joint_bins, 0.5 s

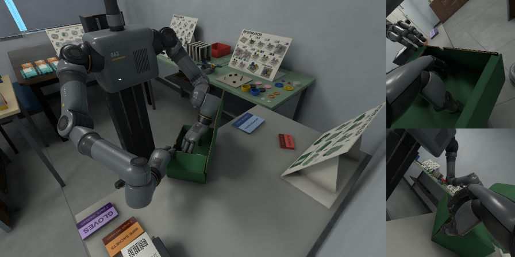R joints 48 32 -27 57 118 -110 -93, 531 -129 885, -32 47 -82, -47 68 57, 43, tips 17 16 124, 26 76 125, 6 75 124, -15 77 121. L joints 22 30 -33 109 61 -77 -37, 491 43 818, 1 -1 -100, -10 99 -1, 72, tips 18 -2 123, 27 -89 125, 6 -91 124, -16 -89 121. Torso joints 638. Base. Camera 1012 -361 1458, -62 48 -62, 64 77 -4

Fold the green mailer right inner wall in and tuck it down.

129 127 129 125 129 126 126 109 128 130 127 128 128 128 128 128 128 128 128 128 129 128 128 126 128 128 127 152 128 132 128 128 126 128 128 128 128 128 128 128 128 128 128 128
